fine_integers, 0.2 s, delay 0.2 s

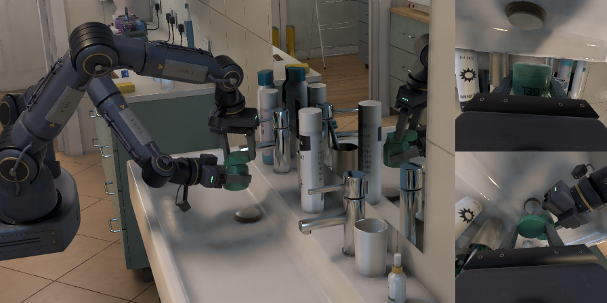R 576 -190 191, 16 23 -96, -83 55 0, 56. L 586 -131 115, 94 23 -26, -24 97 0, 67. Camera 188 -1894 792, 19 93 -32, 97 -23 -6
57641,-19036,19133,-13631,25450,1894,5595,58586,-13075,11468,-2190,18236,1725,6667

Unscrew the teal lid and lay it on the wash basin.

57980,-26048,17968,-9615,27086,1299,4653,58562,-13050,11502,-2196,18232,1725,5707
